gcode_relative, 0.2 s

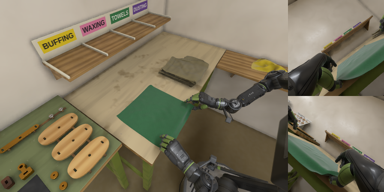R 446 -121 30, 71 28 -64, 60 25 76, 31, tips 15 15 124, 15 79 126, 6 44 75, -10 40 66, -22 39 60. L 436 162 31, 75 -17 -65, -63 14 -76, 31, tips 15 -15 124, 15 -79 125, 6 -43 74, -10 -40 66, -21 -39 60. Base. Camera 333 451 664, 42 -54 -73, -79 -62 0

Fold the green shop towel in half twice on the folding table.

T1 G91 G1 X-0.6 Y0.7 Z0.1 A0.0 B0.0 C0.0 S31.5
T2 G91 G1 X0.0 Y0.0 Z0.0 A0.0 B0.0 C0.0 S30.8
